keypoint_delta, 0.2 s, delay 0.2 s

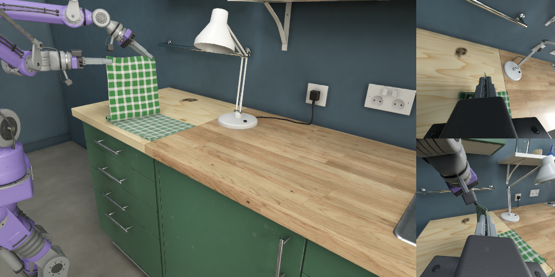R -391 186 1212, 89 8 46, 45 11 -89, 3. L -257 187 1344, 71 66 26, 64 -45 -62, 3. Camera 445, 0 39 92, 100 0 0

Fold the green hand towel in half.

R478480518495488509493483518 L471476527504495499511493492
